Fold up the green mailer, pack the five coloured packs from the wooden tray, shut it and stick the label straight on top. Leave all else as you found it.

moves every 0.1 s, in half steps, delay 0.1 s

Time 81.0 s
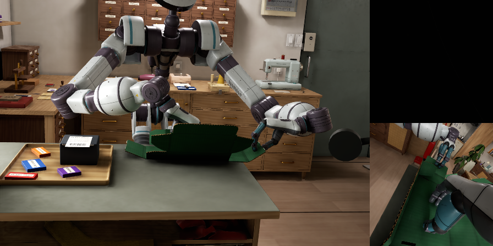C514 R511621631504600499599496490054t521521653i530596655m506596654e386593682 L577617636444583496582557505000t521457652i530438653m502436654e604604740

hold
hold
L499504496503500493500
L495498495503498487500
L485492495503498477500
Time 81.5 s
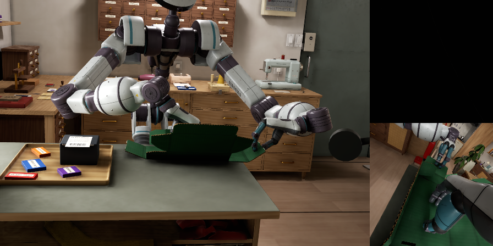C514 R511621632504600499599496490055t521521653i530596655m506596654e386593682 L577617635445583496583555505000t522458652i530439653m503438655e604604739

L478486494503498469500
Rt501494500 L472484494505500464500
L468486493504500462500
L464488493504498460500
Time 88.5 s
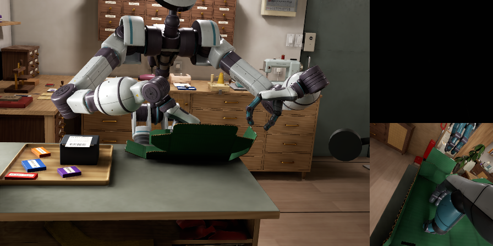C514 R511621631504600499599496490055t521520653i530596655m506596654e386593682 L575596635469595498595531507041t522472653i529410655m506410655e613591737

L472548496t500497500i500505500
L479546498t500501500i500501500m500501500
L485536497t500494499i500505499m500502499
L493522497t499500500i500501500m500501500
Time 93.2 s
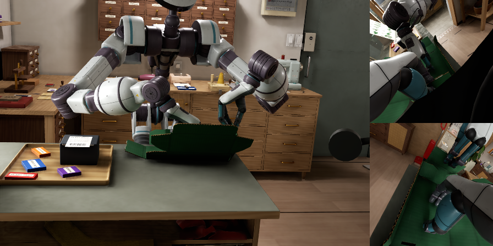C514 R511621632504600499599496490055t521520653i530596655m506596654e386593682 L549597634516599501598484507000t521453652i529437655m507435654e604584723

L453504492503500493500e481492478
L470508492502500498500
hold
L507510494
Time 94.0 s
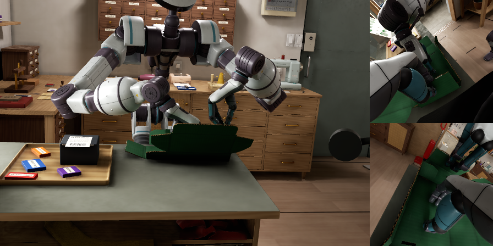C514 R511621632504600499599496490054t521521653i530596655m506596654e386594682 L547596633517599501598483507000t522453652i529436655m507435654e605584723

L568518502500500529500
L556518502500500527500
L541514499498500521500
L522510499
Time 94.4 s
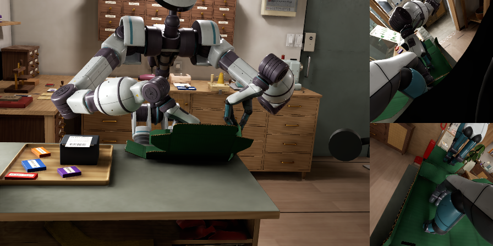C514 R511621631504600499599496490055t521520653i530596655m506596654e386593682 L559599634500600500600500507000t522453652i529436655m507435653e609588731

L510506498501500504500
hold
hold
Rt501497501 Lt503477491i500519492m500507497
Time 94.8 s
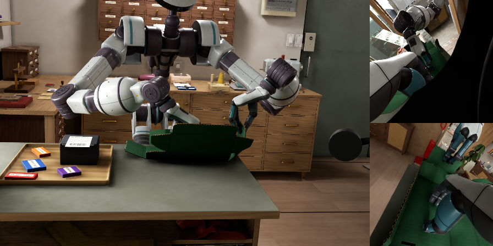C514 R511621631504600499599496490055t522520653i530596655m506596654e386593682 L561599634496600500600504508000t522453652i529437655m507435653e610589731

Lt501492498i500507498m500502499
Lt500501500i501500500m500499500
Li503499500
Lm500499500
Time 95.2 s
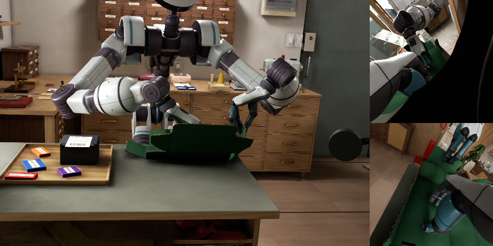C514 R511621631504600499599496490055t521520653i530596655m506596654e386593682 L561599634496600500600504508000t521455653i528436655m507434654e610589731

Lt501500500i500499500m500499500
Lt501502500i500497500m500497500
Lt501507500i501488501m500492500
Lt500512500i501485499m500488500
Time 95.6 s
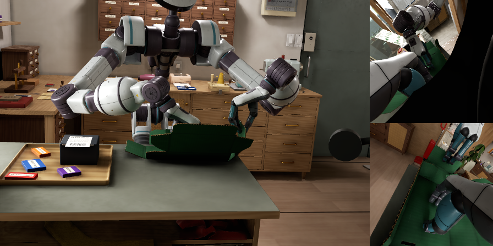C514 R511621631504600499599496490055t521520653i530596655m506596654e386593682 L561599634497600500600503508004t521457653i529433655m507432654e610589731

Lt500514500i501485500m500487501
Lt500512500i500488499m499487501
Lt500510501i500489500m499488501
Lt500510501i500490500m499488500
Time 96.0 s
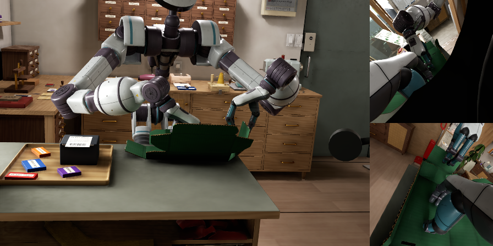C514 R511621631504600499599496490055t521520653i530596655m506596654e386593682 L561599634497600500600503508035t521472653i529415655m506416654e610589731

Lt500509500i500490500m500490500
Lt500505500i500494500
hold
Lt500499500
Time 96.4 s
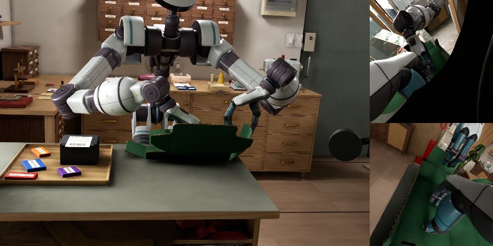C514 R511621631504600499599496490055t521520653i530596655m506596654e386593682 L561599634497600500600503508056t521481653i530405655m506405655e610589731

hold
Rt502497501
hold
L500498498
L497482497
L495462495
L497446497500502502500
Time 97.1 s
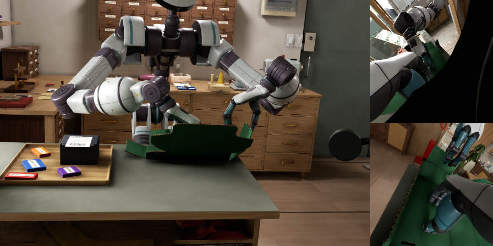C514 R511621631503600499599496490055t522520653i530596655m506596654e386593682 L560595634496600500600504508055t521480653i530405655m506404655e610587730

Rt501497501 L506444501499502506500
L542464503497500517500
L577490506498500527500
L597512506499500535500
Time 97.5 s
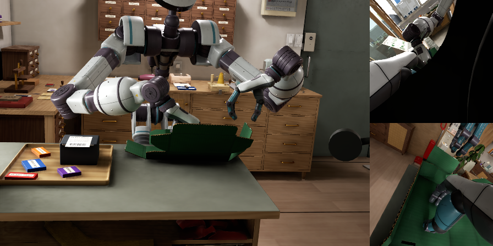C514 R511621631504600499599496490054t521522654i530596655m506596654e386593682 L567587635486599498599514507055t521480653i530405655m506404655e612586731

L593516503499500533500
Rt501496500 L570518501500500527500
L545510499499500516500
Rt502497500 L522508497502500508500
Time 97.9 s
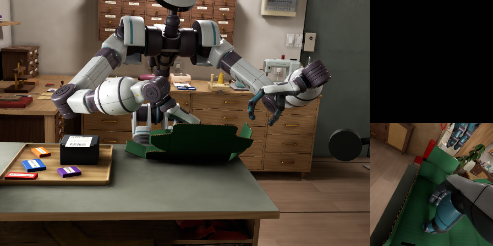C514 R512621631503600499599497490055t521520653i530596655m506596654e386593682 L581589636467594497594533506055t521480653i530405655m506404655e614588736

hold
hold
hold
R498500500t500502500i500497500m500497500 L502502498
R498476500t500504500i500495500m500496500
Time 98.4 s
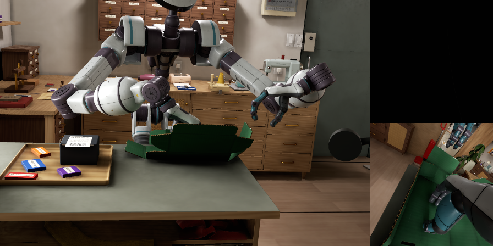C514 R511621631503600499599496490055t521520653i530596655m506596654e386593682 L582589636466594498594534506055t521480653i530405655m506404655e614588736

R500438500m500496500
R500408502t500504500i500495500m500496500e497460478
R499394504t500504500i500495500m500496500
R493398506502504498500i500495500m500496500
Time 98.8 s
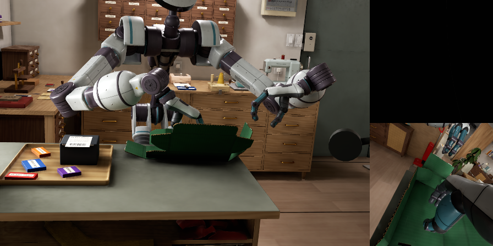C514 R511607632505600499599495490045t522524653i530590655m506590654e386587678 L582589636466594498594534506055t521480653i530405655m506404655e614588735

R474414512507512492500t500504500i500495500m500496500
R451436519512520489500t500504500i500495500m500496500 L496502499500498500500
R434462524515526484500t500504500i500495500m500496500 L478496501500494498500
R428482528517528482500t500504500i500495500m500496500 L455490501501490494500e504506509
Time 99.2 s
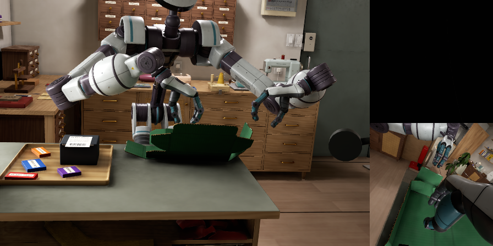C514 R505591635511599503597490479035t522529653i530583655m506585654e377583681 L582590635466594498594534508055t521480653i530405655m506404655e614588736

R426496528517530482500t500504500i500495500m500496500 L430488499504484489500
R426500528517530484500t499504500i500495500m500496500 L415486494505478487500
R427504530519530484500t499504500i500495500m500496500 L407486493505476487500
R429502530519530482500t500504500i500495500m500496500 L405484494503476487500
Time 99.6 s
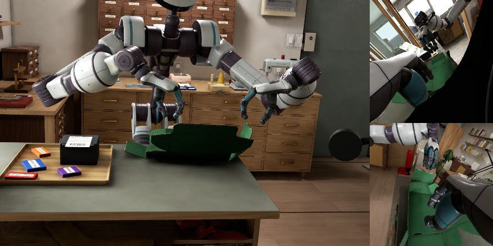C514 R491589641525596511589482458025t521533653i530577655m506581654e358583695 L567587635474597497594526520055t521480653i530404655m506404655e613590737

R431504529517530482500t500504500i500495500m500496500 L403486494503476487500
R431504531517530482500t500505500i500495500m500496500 L403488494503476487500
R439510530517530484500t500505500i500495500m500496500 L403488494503476487500
R449516527517528484500t500505500i500495500m500496500e424448576 L403488494503478485500
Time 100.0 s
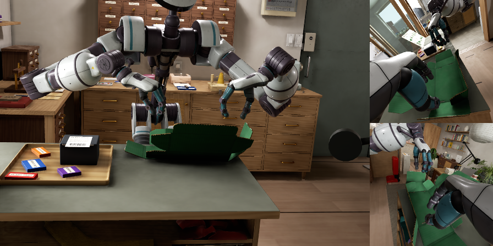C514 R477589647540591515575478437014t521539653i529571655m506576654e339577713 L548585634485599497592515537055t521480653i530405655m506404655e610591733

R458522525517528482500t500505500i500494500m500496500 L402490492505478485500
R462524524517530482500t500505500m500496500 L407498493505478487500
R466528524517530482500t500505500m500496500 L419524495504480489500
R471530525515530484500t500505500m500495500 L440554498500486492500
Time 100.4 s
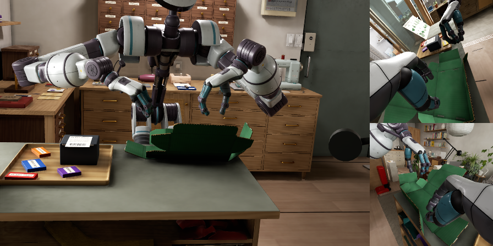C514 R469593652553583515557478421003t522544653i529565655m506571654e327565726 L529583633496600499586504552055t521480653i530404655m506404655e603589725

R477534525515530484500t500505500m500495500 L469578498499492496500
R481534525515530484500t500505500m500495500e471436535 L492586500
R485530524513526485500t500505499i500496499m500499500 L502582500
R488524521512520487500t501515495i500489496m500496498 L500572502
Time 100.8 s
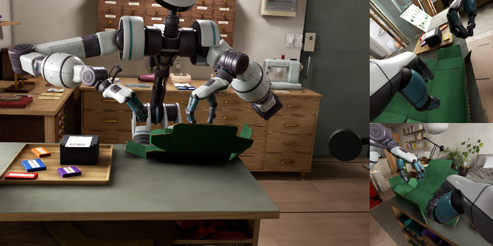C514 R465599657565575511536482409000t522549654i530565655m506565654e320553734 L523599632499600499583501556055t521480653i530405655m506404655e601597729

R490524519512518489500t502523490i499484493m500494496 L498562502
R490524519510518490500t504533485i499478489m500490495e493510526 L498556502
R490526519510520490500t505533484i499477489e493530536 L500552500
R490526519510520490500i500476488m501492496e496554548 L500546500
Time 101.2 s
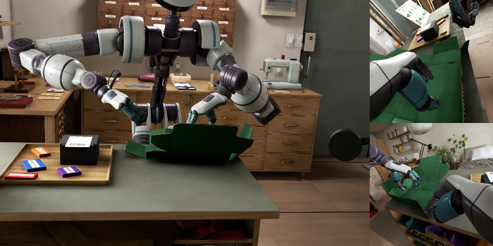C514 R463604661572569507523486404000t520553652i529564655m505561652e319554740 L523611633499600499583502556055t521480653i530405655m506404655e600602734

R488530519514524487500t506531485i500477489e502586567 L498542500
R484534522515528484500t506530485m501493496e509608588 L498538500
R482532522513528485500t506531484e516606593 L498532498
R486528521512524487500e518594586 L500530498
